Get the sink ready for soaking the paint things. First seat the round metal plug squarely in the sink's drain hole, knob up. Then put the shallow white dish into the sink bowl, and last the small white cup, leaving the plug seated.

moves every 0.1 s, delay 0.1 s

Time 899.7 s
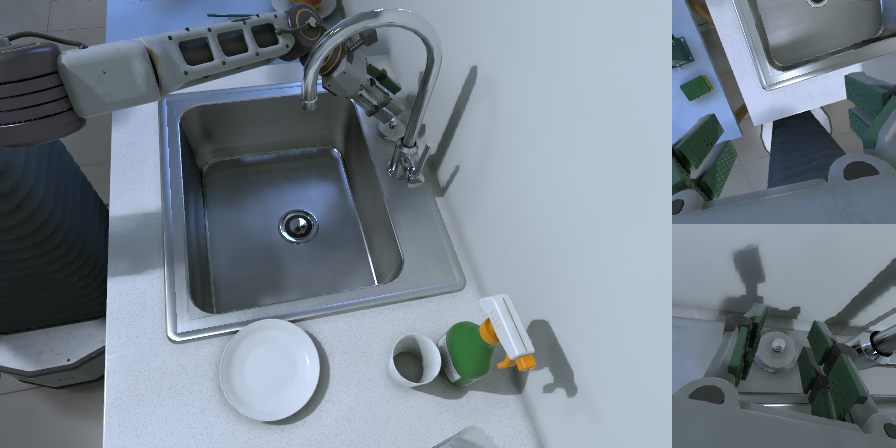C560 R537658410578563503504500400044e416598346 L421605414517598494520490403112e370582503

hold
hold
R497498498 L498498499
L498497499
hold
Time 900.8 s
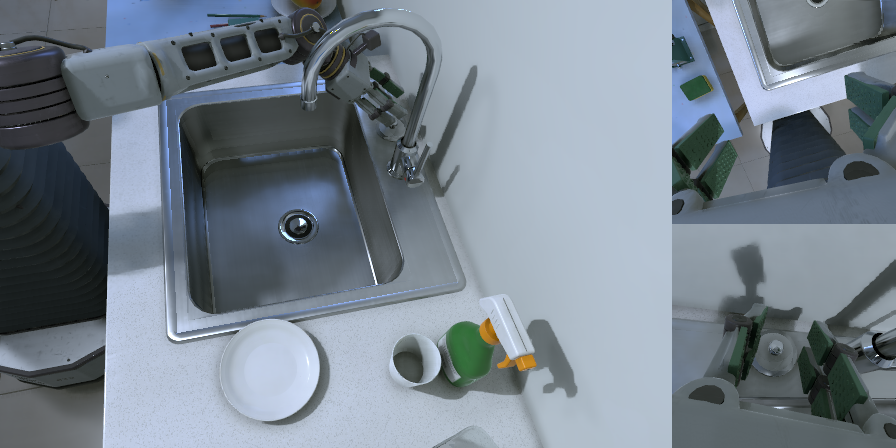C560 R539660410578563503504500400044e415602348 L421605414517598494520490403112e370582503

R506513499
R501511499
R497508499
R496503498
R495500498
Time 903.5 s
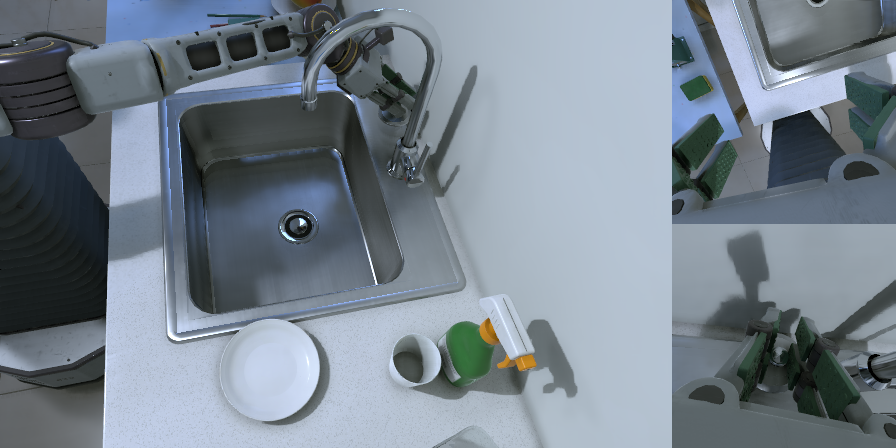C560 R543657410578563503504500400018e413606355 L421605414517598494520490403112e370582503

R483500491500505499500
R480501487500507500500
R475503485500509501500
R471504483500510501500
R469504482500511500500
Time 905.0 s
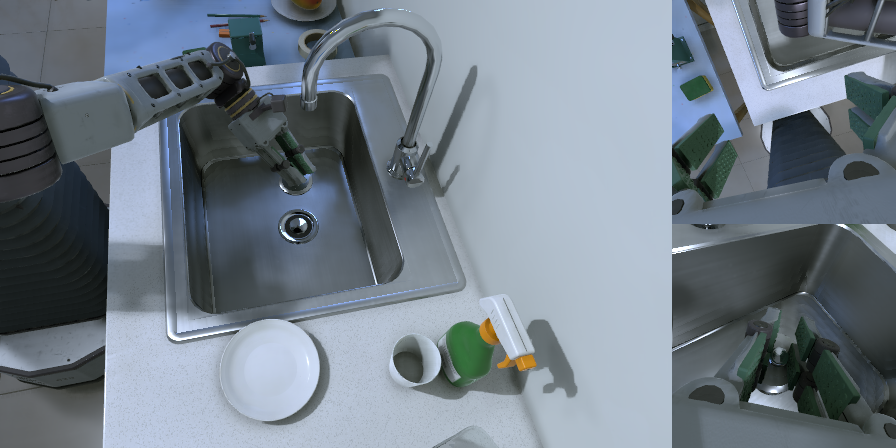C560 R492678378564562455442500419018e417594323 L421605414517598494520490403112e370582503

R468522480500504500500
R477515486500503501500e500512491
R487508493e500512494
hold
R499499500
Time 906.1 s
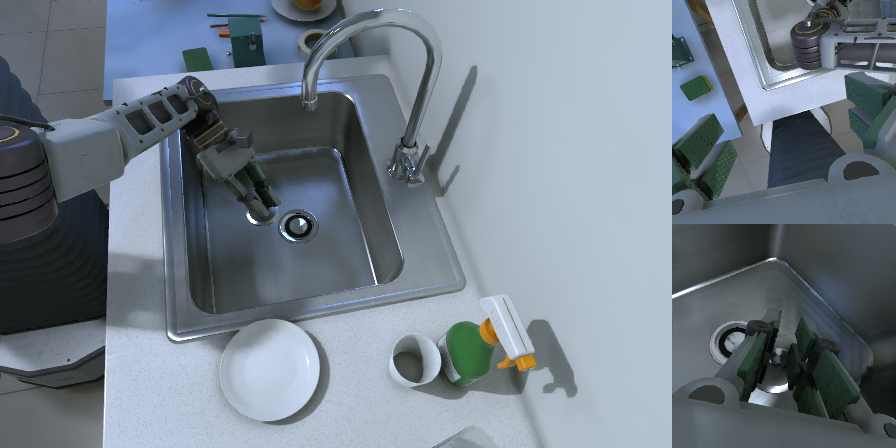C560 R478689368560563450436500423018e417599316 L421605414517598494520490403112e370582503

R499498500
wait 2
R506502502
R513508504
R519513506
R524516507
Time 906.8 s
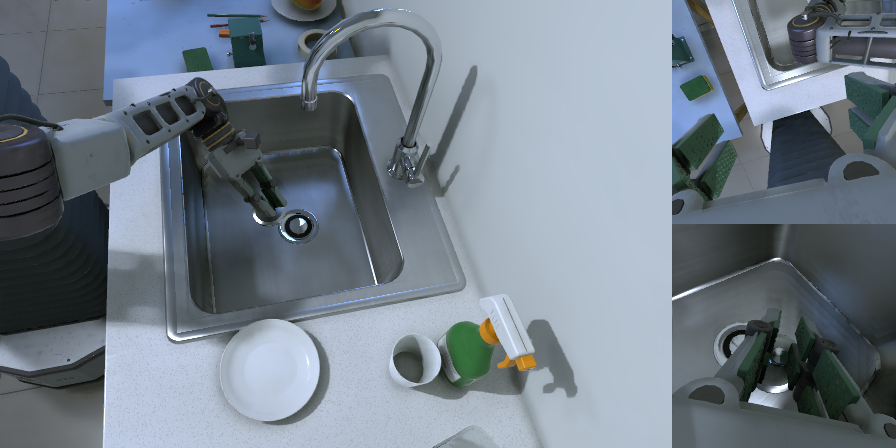C560 R482692370559563450436500424018e417601318 L421605414517598494520490403112e370582503

R525518507e502518522
R523520506500499499500e501518523
R518522505
R511523504
R505521502
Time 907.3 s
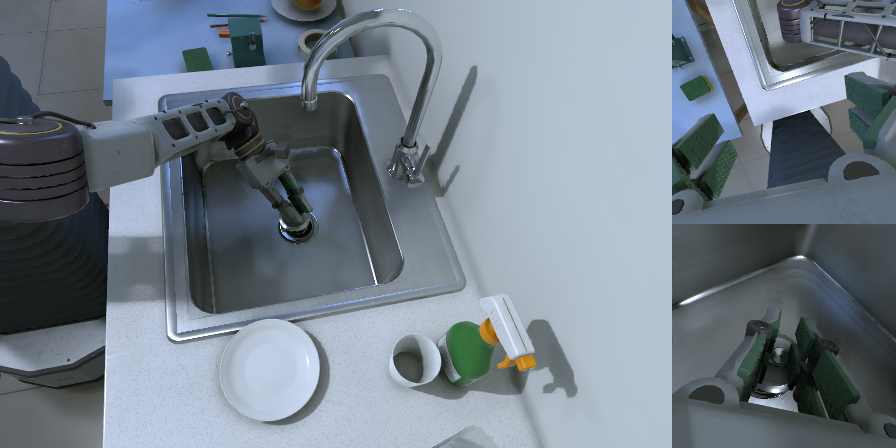C560 R495706373560562449436500423018e418613330 L421605414517598494520490403112e370582503

R501514500
R499509500e498516502
R498506500500500500521e497515499
R499502499
hold
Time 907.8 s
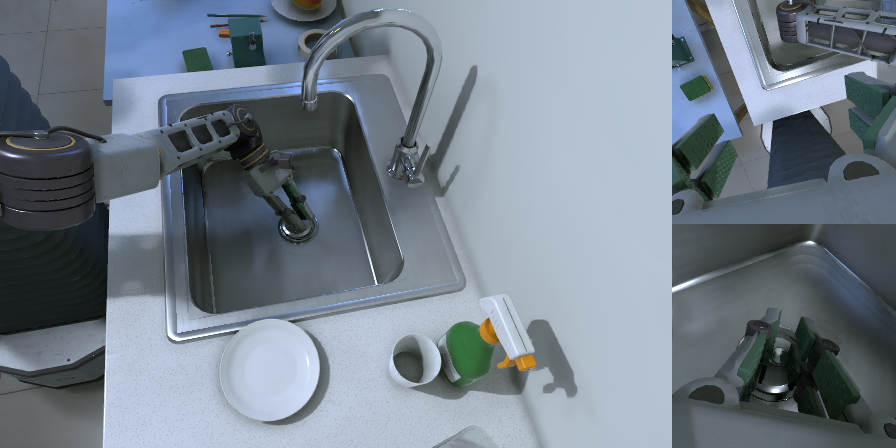C560 R495711374560562450436500423022e417619330 L421605414517598494520490403112e370581503

hold
hold
hold
R499499499501500500460
hold
R499498500500500500500
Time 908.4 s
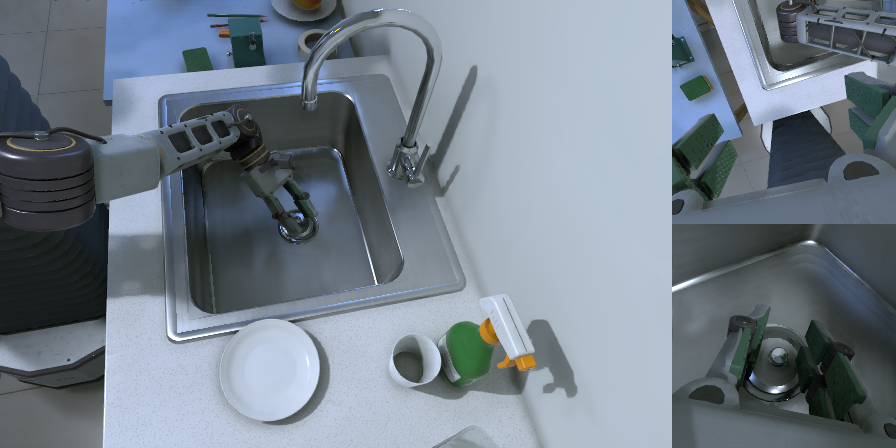C560 R495711374560563450436500423038e417619330 L421605414517598494520490403112e370582503

R499498500
hold
hold
hold
R500497499
R501496498
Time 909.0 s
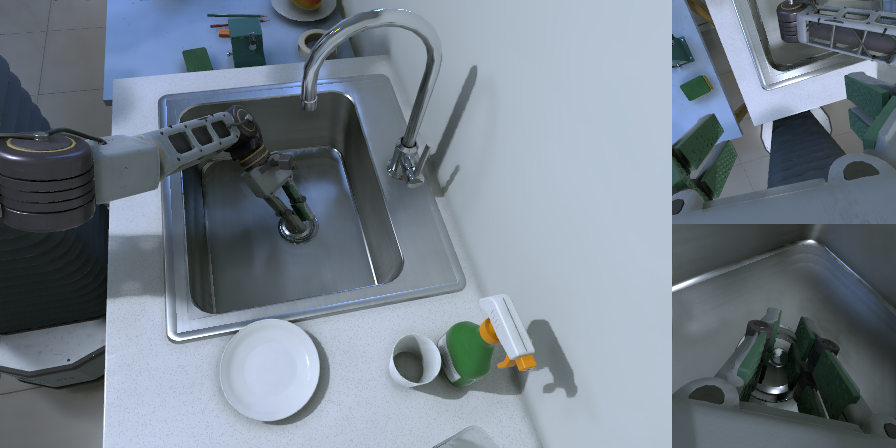C560 R495711373560563450436500423018e417619330 L421605414517598494520490403112e370582503

hold
R500499499
R500501499
R499501500500500500521
hold
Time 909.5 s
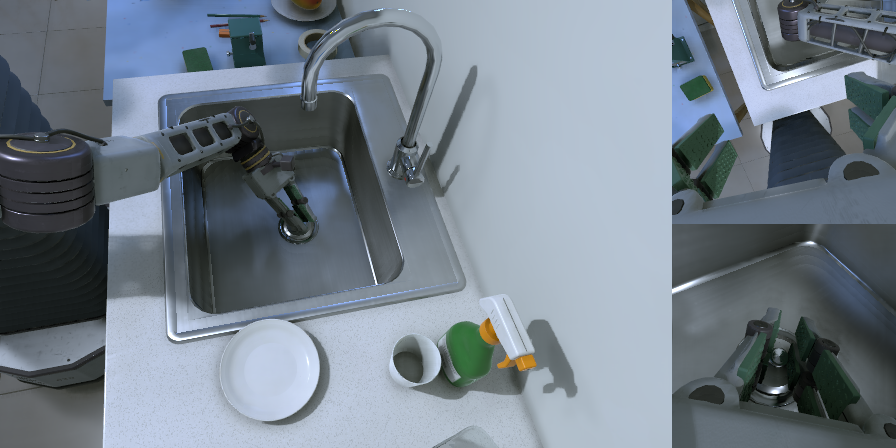C560 R496712373560563450436500423018e417620330 L421605414517598494520490403112e370582503

hold
R499498499
hold
hold
hold
R499489500
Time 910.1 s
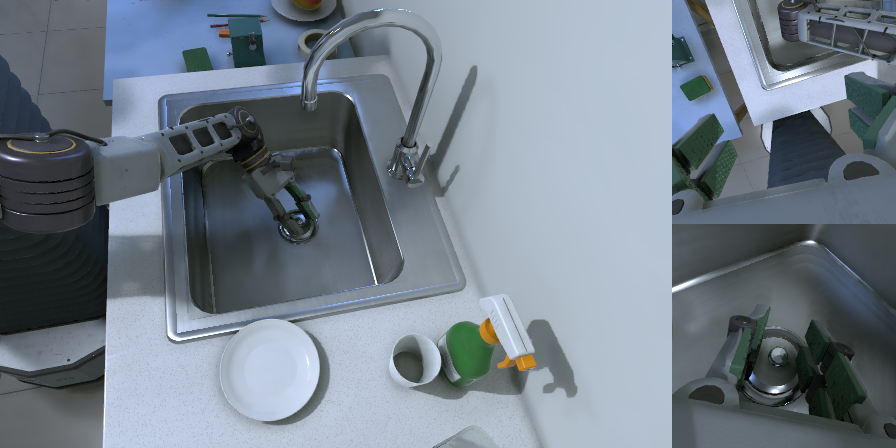C560 R496712373560563450436500423039e417620330 L421605414517598494520490403112e370582503

R499478500499499500485
R498463498498498501500
R496453495497497504500e503472488
R494450488494495508500e501466483
R490453481491493511500e498468478
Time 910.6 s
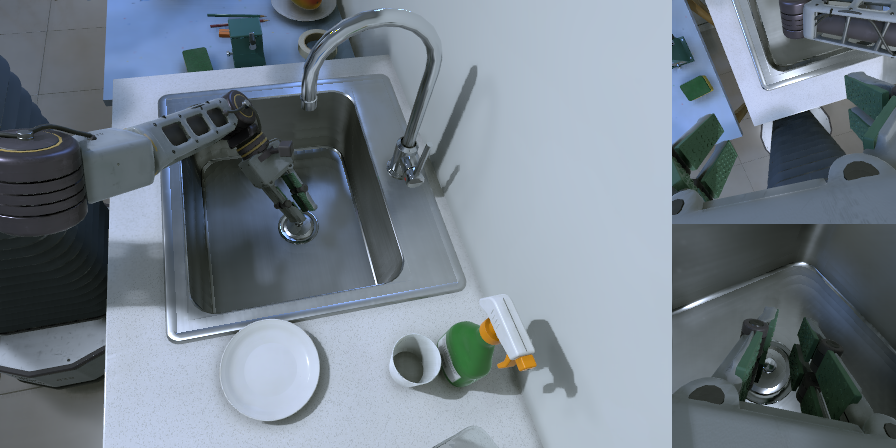C560 R496698372560563450438496421024e418610325 L421605414517598494520490403112e370582503

R488458477490491513500e496472475
R488461476490491513500e494474475
R487465474490491513500e493476477
R487468474490491514500
R487472473490491514500
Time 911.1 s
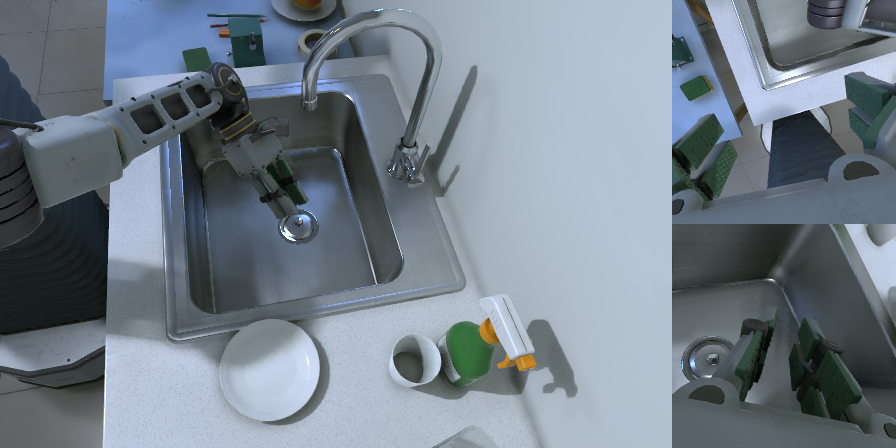C560 R490676360555566449456470415024e416594310 L421605414517598494520490403112e370582503

R486477471490490513500
R486482469490490513500
R485485467490491513500e489487480
R485486465489491512500
R484487464490491513500e486498473
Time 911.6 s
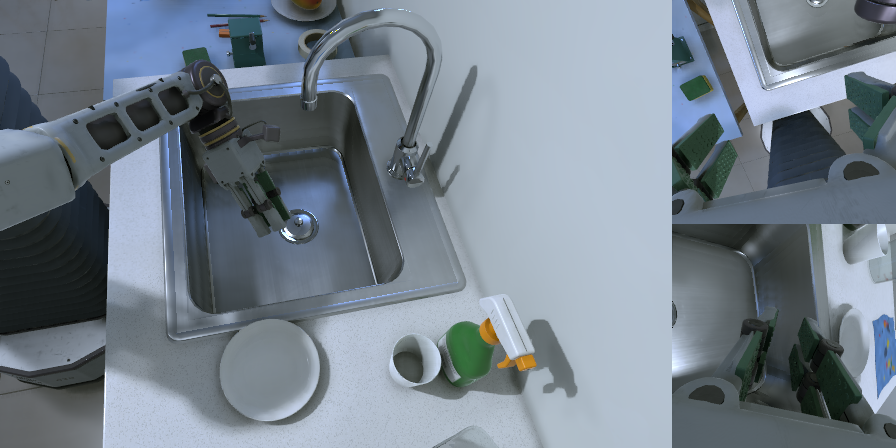C560 R484664344549568446483446417024e409584295 L421605414517598494520490403112e370582503

R483488464490491513500e485505470
R483489463490491513500
R485489466489491512500
R486490469489491512500
R488490474489491511500e488502484
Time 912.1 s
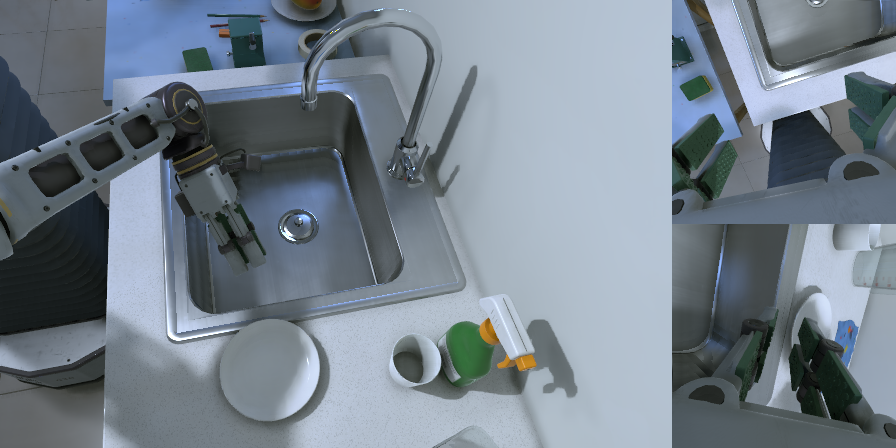C560 R475658322544567440515429431024e399583276 L421605414517598494520490403112e370582503

R489491477489492510500e490506486
R491493483491494508500e493505490
R494495489494496506500e497501496
R497497495496498503500
R498498499498499501500
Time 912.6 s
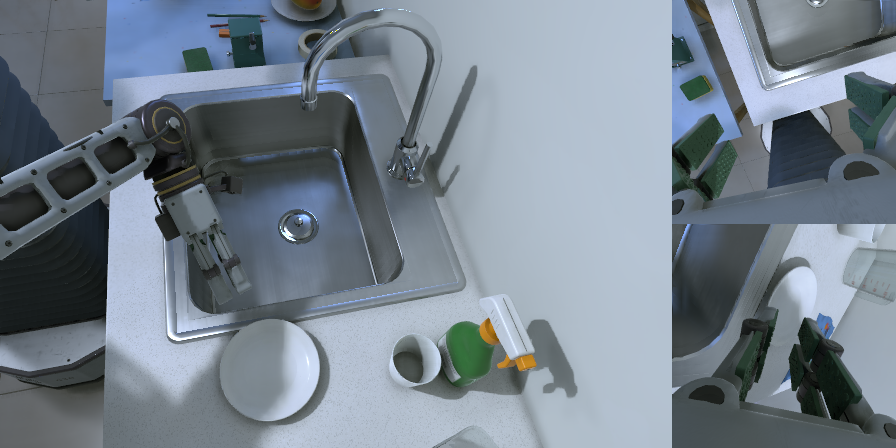C560 R472655312542563435533423446024e395585270 L421605414517598494520490403112e370582503

hold
hold
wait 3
R499497502
hold
hold
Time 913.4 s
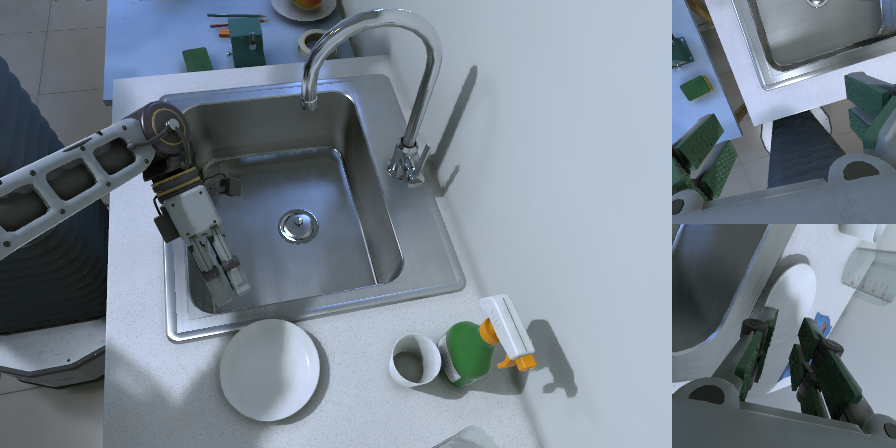C560 R472655312542563435534422447024e395584270 L421605414517598494520490403112e370582503

hold
R500507498
R502516496
R504524493e505518500
R506527492e505519500
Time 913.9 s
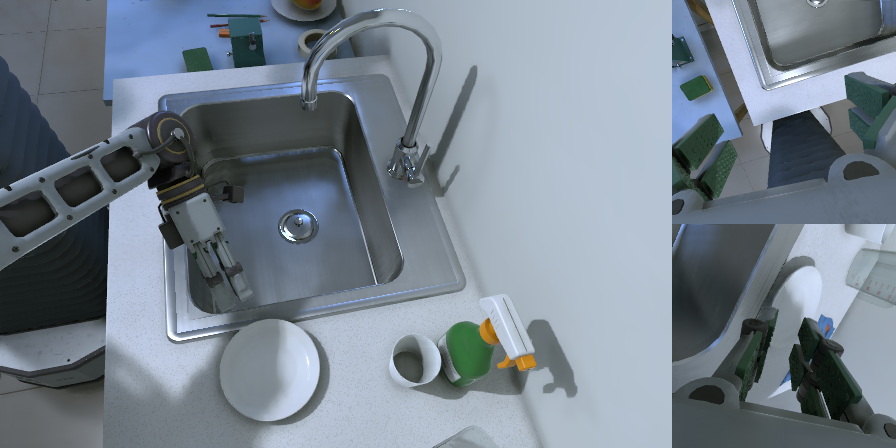C560 R473660311542563435534422447024e395586271 L421605414517598494520490403112e370582503

R506528490e504517500
R506523490e503520499
R506514489e501516498
R506505488501500500500
R506503485
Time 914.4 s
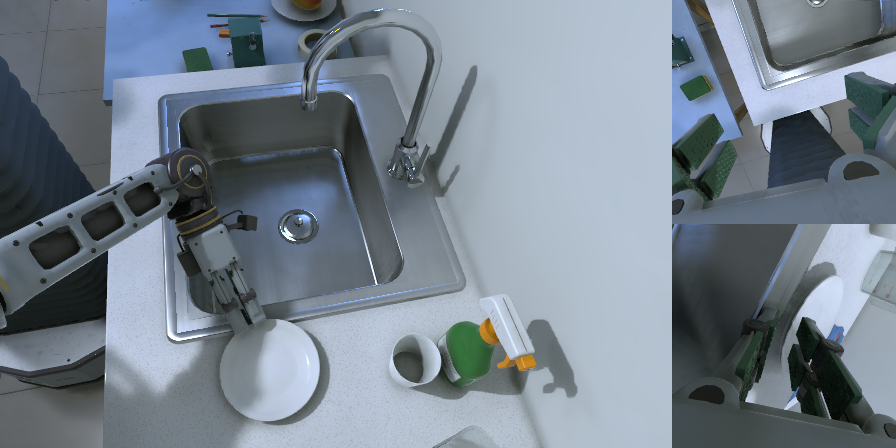C560 R477672305542563435534423447023e396596269 L420605414517598494520490403112e370582503

R507503484
R506503488
R503502492500500500476
hold
hold
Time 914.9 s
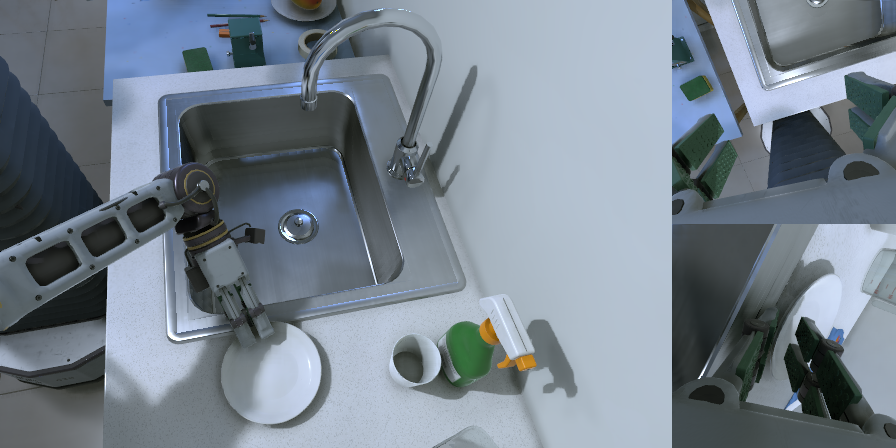C560 R480673300542564435534423446021e395597267 L421605414516598494520490403112e370582503

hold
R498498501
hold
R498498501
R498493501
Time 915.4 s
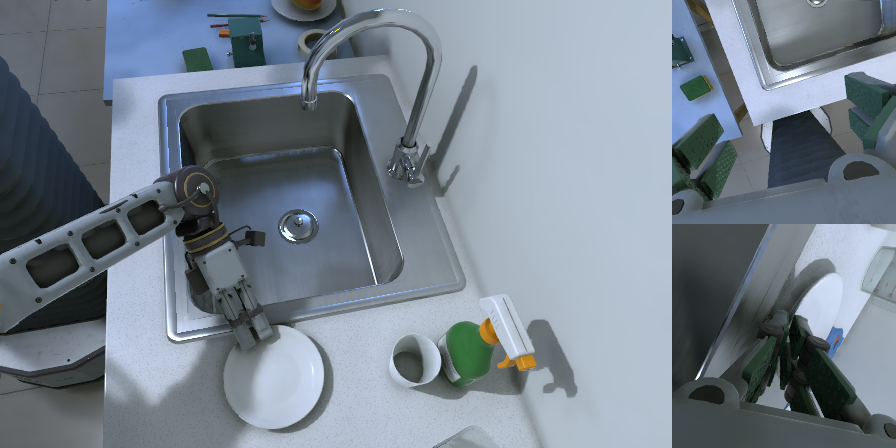C560 R480673300542563435534422447004e395597267 L421605414517598494520490403112e370582503

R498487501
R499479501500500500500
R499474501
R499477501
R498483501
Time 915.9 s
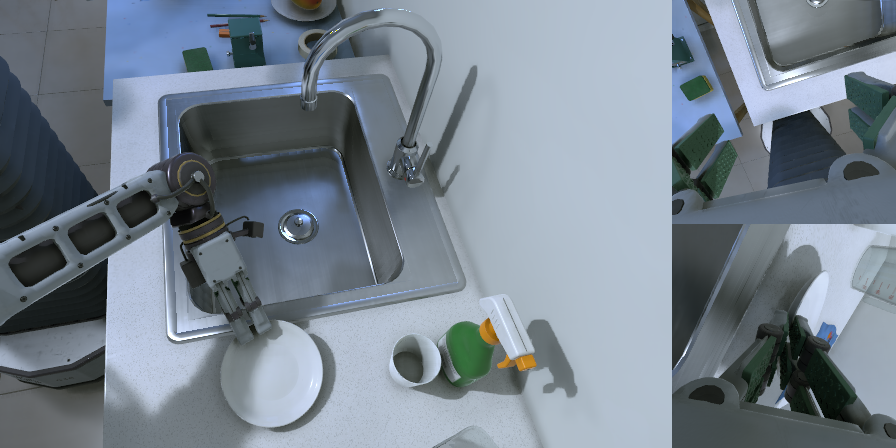C560 R480665300542564435534423446006e393595266 L421605414517598494520490403112e370582503

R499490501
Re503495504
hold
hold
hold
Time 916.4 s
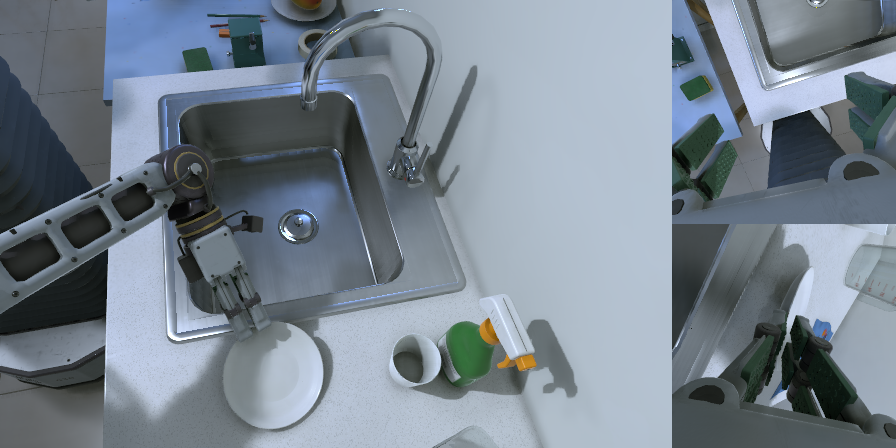C560 R480662300542563435534423447008e392593265 L421605414516598494520490403112e370582503

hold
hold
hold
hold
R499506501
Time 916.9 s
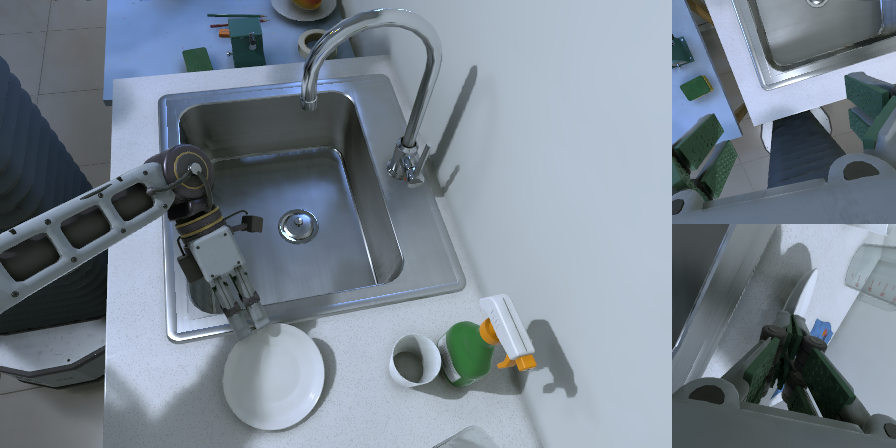C560 R480662300542563435534423447000e392593265 L421605414517598494520490403112e370582503

R499514501
R499517500
R499516500
R498512501
R498506501500500500519
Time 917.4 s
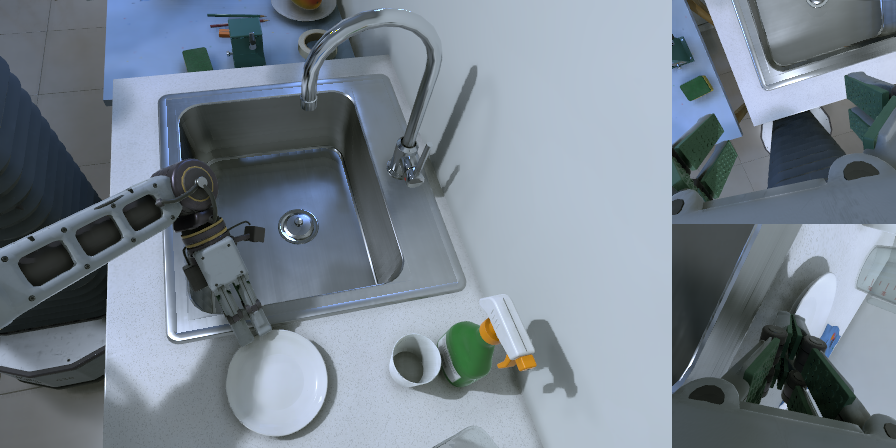C560 R480671300542563435534422447000e394596267 L421605414517598494520490403112e370582503

hold
hold
R499498501
hold
hold
R501501497
